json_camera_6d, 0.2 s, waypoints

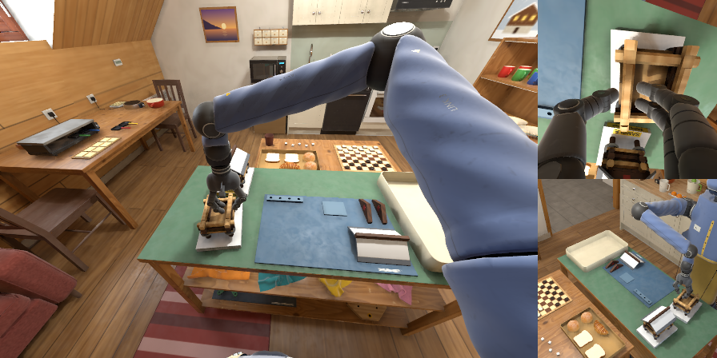R -159 107 701, -3 75 66, -100 4 -9, 27, tips 0 -26 176, 15 24 178, -15 24 178. Base. Camera 1479, -2 -76 -65
{"arm": {"position": [-0.159, 0.107, 0.701], "rotation": [0.092, 0.656, -0.749, -0.995, 0.041, -0.086], "gripper": 0.027, "thumb": [0.000, -0.026, 0.176], "index": [0.015, 0.024, 0.178], "middle": [-0.015, 0.024, 0.178]}, "base": [0.000, 0.000, 0.000]}

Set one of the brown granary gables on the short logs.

{"arm": {"position": [-0.151, 0.089, 0.687], "rotation": [0.092, 0.657, -0.748, -0.995, 0.041, -0.086], "gripper": 0.027, "thumb": [0.000, -0.025, 0.176], "index": [0.015, 0.023, 0.178], "middle": [-0.015, 0.025, 0.178]}, "base": [0.000, 0.000, 0.000]}
